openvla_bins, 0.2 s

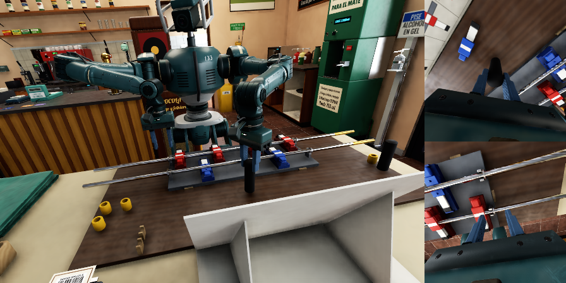R -185 12 738, 7 90 43, -98 14 -13, 43. L 112 69 580, 7 90 42, -64 -28 71, 31. Base. Camera 438, -7 -90 -43

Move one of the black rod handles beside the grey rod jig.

128 128 128 128 128 128 100 128 130 130 128 128 128 0 128 128 128
